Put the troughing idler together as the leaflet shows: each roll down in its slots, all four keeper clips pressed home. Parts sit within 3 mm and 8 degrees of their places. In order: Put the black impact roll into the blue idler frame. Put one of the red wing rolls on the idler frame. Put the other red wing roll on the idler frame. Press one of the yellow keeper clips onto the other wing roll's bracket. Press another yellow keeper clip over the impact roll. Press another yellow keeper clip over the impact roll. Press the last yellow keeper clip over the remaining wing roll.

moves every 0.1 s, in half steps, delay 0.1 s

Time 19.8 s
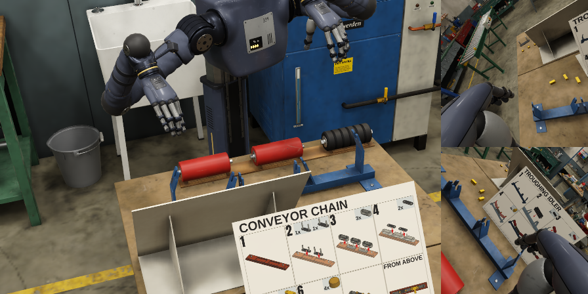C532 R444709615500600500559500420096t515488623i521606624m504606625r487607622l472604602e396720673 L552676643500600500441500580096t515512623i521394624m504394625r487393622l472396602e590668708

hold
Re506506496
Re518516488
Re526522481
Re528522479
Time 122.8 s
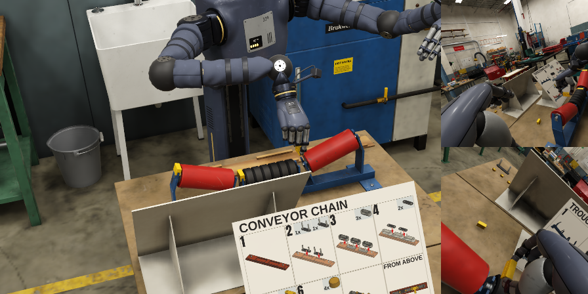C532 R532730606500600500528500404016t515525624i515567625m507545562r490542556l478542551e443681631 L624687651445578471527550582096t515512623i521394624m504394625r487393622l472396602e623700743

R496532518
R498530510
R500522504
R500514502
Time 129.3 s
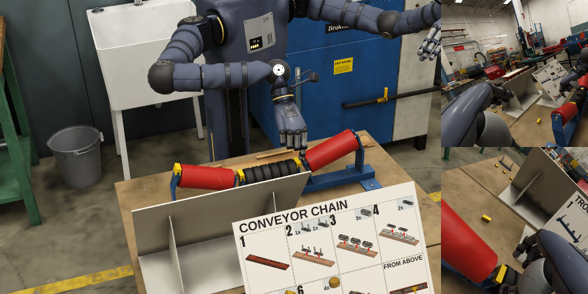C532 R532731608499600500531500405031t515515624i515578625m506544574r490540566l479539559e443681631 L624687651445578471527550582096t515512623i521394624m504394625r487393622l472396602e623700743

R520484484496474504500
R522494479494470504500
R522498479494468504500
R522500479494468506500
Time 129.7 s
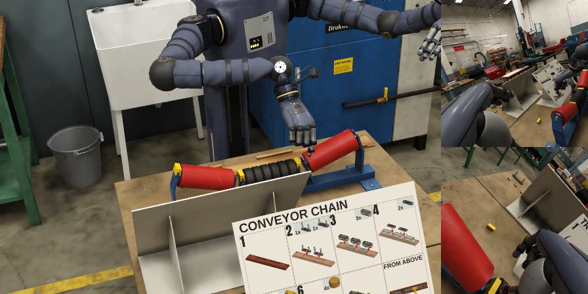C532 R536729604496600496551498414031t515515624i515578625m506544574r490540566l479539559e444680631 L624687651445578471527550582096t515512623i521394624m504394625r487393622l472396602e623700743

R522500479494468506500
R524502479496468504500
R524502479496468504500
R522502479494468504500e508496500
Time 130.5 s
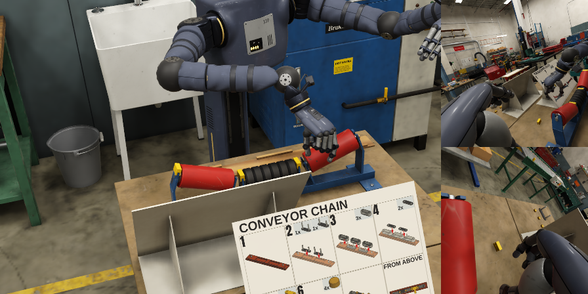C532 R546730593492599485586499449031t515515624i515578625m506544574r490540566l479539559e450681630 L624687651445578471527550582096t515512623i521394624m504394625r487393622l472396602e623700742

R522502481494468504500
R520506482494468504500
R518512486492468502500
R518516490492468500500e510508498
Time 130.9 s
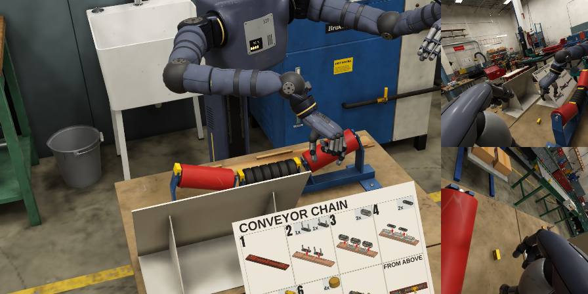C532 R551731589494597478596500472031t515515624i515578625m506544574r490540566l479539559e454683629 L624687651445578471527550582096t515512623i521394624m504394625r487393622l472396602e623700742

R516518492492468498500
R516520494490468498500
R516526494490468500500
R516520492490468498500
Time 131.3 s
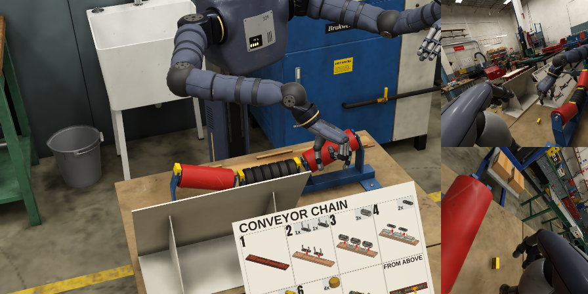C532 R555736587501596471600498496031t515515624i515578625m506544574r490540566l479539559e457686629 L624687651445578471527550582096t515512623i521394624m504394625r487393622l472396602e623699743

R514522492490468498500
R514520492490468500500
R516520492490468500500
R516520492490468498500
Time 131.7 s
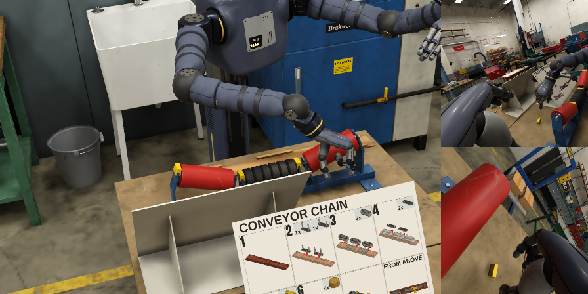C532 R558740585509593465598498521031t515515624i515578625m506544574r490540566l479539559e460691629 L624687651445578471527550582096t515512623i521394624m504394625r487393622l472396602e623699743

R516524490490470498500
R514528490492472500500
R514534488494478500500
R512540484496488500500
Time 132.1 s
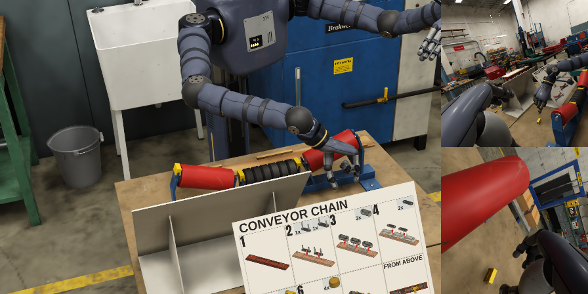C532 R562747583517591462592500540031t515515624i515578625m506544574r490540566l479539559e467697630 L624687651445578471527550582096t515512623i521394624m504394625r487393622l472396602e623699743

R510542482498494500500
R510538484
R508530488
R504522490
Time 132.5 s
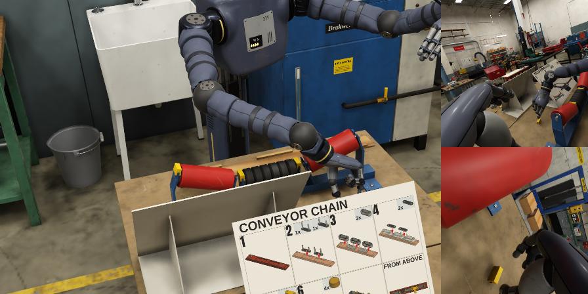C532 R564755579518591462590500543031t515515624i515578625m506544574r490540566l479539559e473702632 L624687651445578471527550582096t515512623i521394624m504394625r487393622l472396602e623699743

hold
R500502500
hold
hold
R502504498
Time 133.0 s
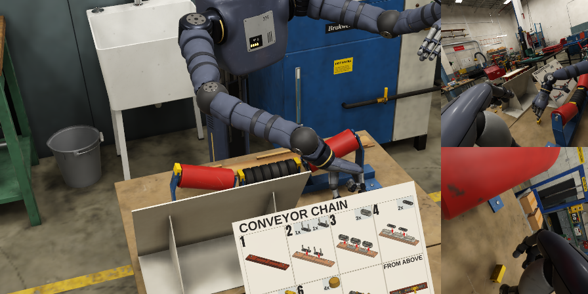C532 R564756578518591462590500543031t515515624i515578625m506544574r490540566l479539559e474702632 L624687651445578471527550582096t515512623i521394624m504394625r487393622l472396602e623699743

R504510494
R504518492
R504524490
R506526488
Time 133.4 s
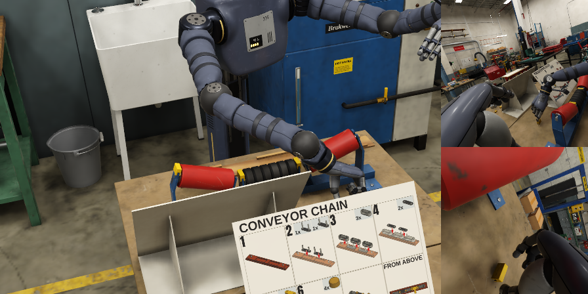C532 R565760577518591462590500543031t515515624i515578625m506544574r490540566l479539559e478704634 L624687651445578471527550582096t515512623i521394624m504394625r487393622l472396602e623699743

R506524488
R506520490
R504518492
R502514494
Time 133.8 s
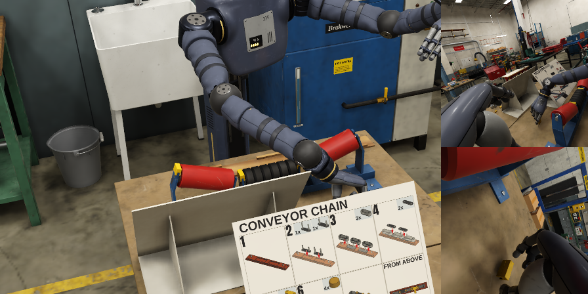C532 R566765574518591462590500543031t515515624i515578625m506544574r490540566l479539559e485706636 L624687651445578471527550582096t515512623i521394624m504394625r487393622l472396602e623699743

R502508498
R500504498
R500502500
hold
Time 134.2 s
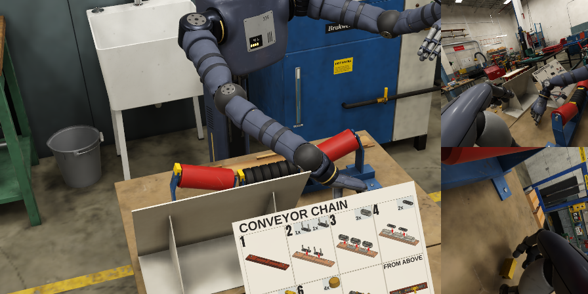C532 R566766574518591462590500543031t515515624i515578625m506544574r490540566l479539559e487706637 L624687651445578471527550582096t515512623i521394624m504394625r487393622l472396602e623699743

hold
Rt500504500i500496500
Rt500505500i500495500
Rt500505500
Rt500504500i500495500
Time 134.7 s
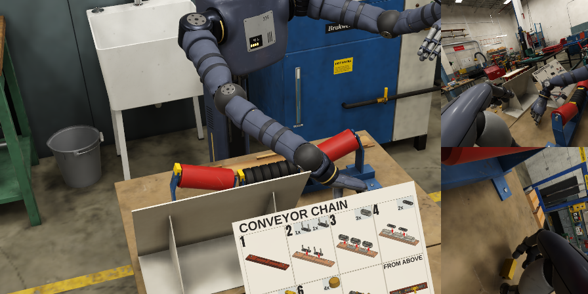C532 R566766574518591462590500543025t515518624i515574625m506544574r490540566l479539559e487706637 L624687651445578471527550582096t515512623i521394624m504394625r487393622l472396602e623699743

Rt500504500
Rt500504500i500496500
Rt500504500i500496500
Rt500505500i500496500
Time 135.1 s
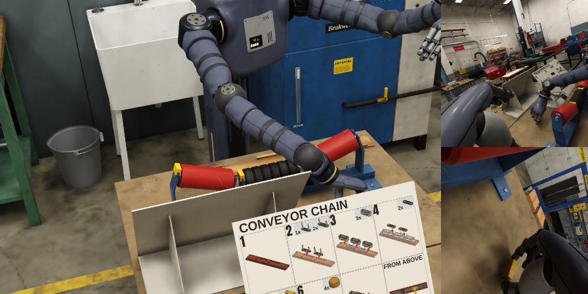C532 R566766574518591462590500543019t515523625i515570625m506544574r490540566l479539559e487706637 L624687651445578471527550582096t515512623i521394624m504394625r487393622l472396602e623699743

Rt500505500i500495500
Rt500504499i500496499
Rt501509497i501490497m500500498r500500498l500500498
Rt501516495i502484495m500500497r500500497
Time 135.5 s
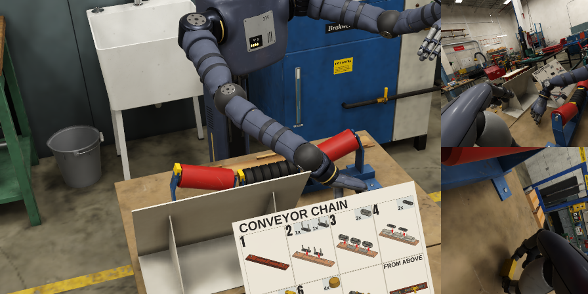C532 R566766574518591462590500543016t515525624i515568625m506544574r490540565l479539559e486706637 L624687651445578471527550582096t515512623i521394624m504394625r487393622l472396602e623699743

Rt501517495i502484495m500500497l500500497
Rm500500497r500500497
Rm500500497r500500497l501501498
Ri502484496m500500497l501501498
Rt502516496m500500497r499500497l500501498
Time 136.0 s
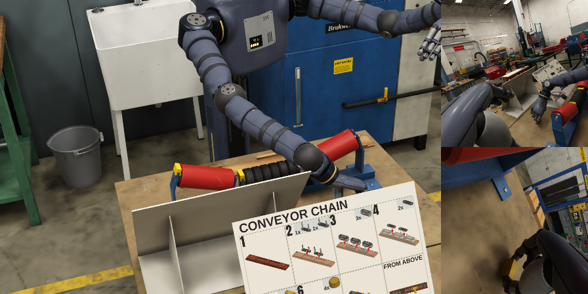C532 R566766574518591462590500543014t515526624i515567625m506544569r491540561l479540555e487706637 L624687651445578471527550582096t515512623i521394624m504394625r487393622l472396602e623699743

R500498500
R498488504m500500497r500501497l500500498
R496478508
R492466512m500500497r500501498l500501498
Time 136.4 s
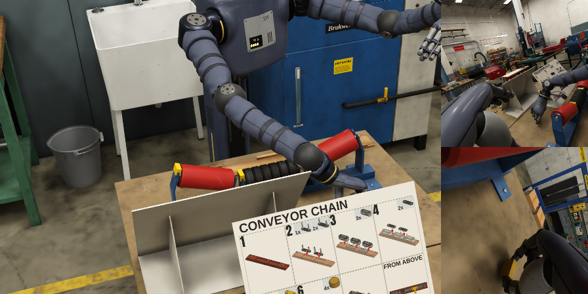C532 R566765574518591462590500543015t515526624i515567625m506544565r490541558l479541553e483706635 L625687651445578471527550582096t515512623i521394624m504394625r487393622l472396602e623699743

R492456518
R491446522
R491438524502504500500m500501499r500501499e450466483
R495442524504512500500
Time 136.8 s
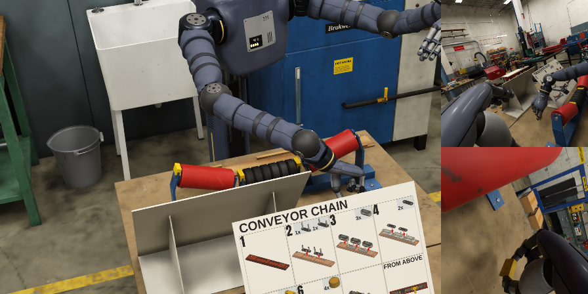C532 R565754579518591462591500542015t515526624i515567625m506544563r490542557l478542551e472701632 L624687651445578471527550582096t515512623i521394624m504394625r487393622l472396602e623699743

R501450522506518498500
R506456518506522498500
R510458516506526498500
R510460518506528498500
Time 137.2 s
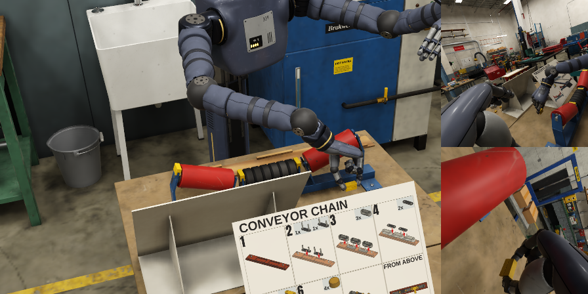C532 R565743583513592463596498528015t515526624i515567625m506545563r490542556l478542551e467694630 L624687651445578471527550582096t515512623i521394624m504394625r487393622l472396602e623699743

R508458518506526498500
R506456518506526498500
R506456518506528498500e494462498
R508458518506528498500
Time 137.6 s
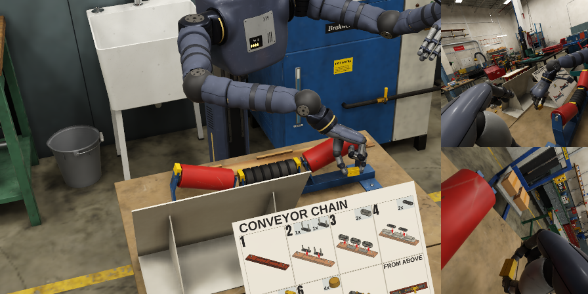C532 R566734587507593465600495508015t515526624i515567625m506545563r490542556l478542551e466687629 L624687651445578471527550582096t515512623i521394624m504394625r487393622l472396602e623699743

R508458518506526498500
R508460518506526498500
R508460518506528498500
R506466520506528498500
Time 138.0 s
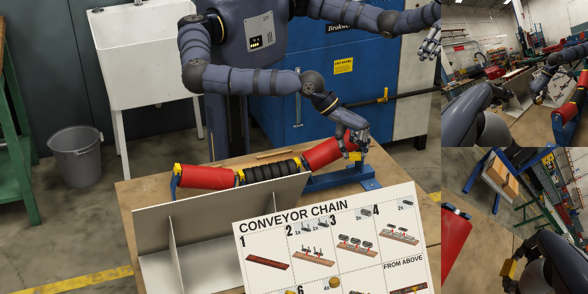C532 R568725591502595468599494487015t515526624i515567625m506545563r490542556l478542551e467681629 L624687651445578471527550582096t515512623i521394624m504394625r487393622l472396602e623699743

R506472520506528498500
R506478520506528498500
R507484522506526498500
R506486520506526498500t500516496r499501500e514480504
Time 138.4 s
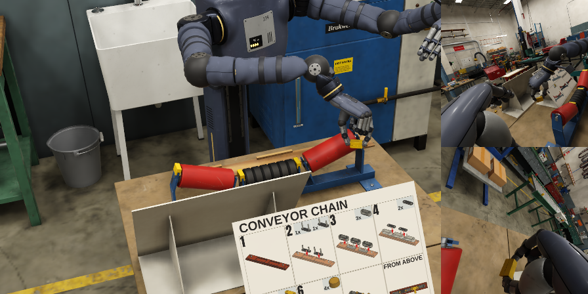C532 R569720595497596472594493466015t515526624i515567625m506545563r490542556l478542551e469677630 L624687651445578471527550582096t515512623i521394624m504394625r487393622l472396602e623699743

R506486520506526498500
R504486520506528498500
R505486522506528498500
R505486522506526498500
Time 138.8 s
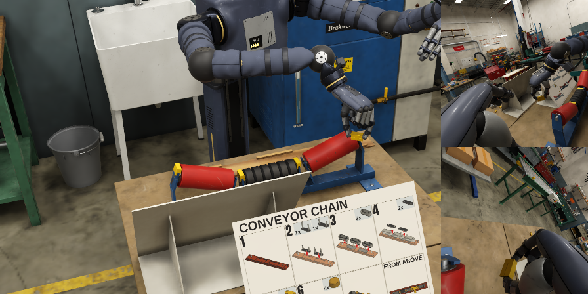C532 R570717600494597478584493447015t514526624i515567625m506545563r490543556l478542551e473674631 L624687651445578471527550582096t515512623i521394624m504394625r487393622l472396602e623699743

R504486520506526500500
R504486520506526500500
R507486522506526498500
R507488522504528498500
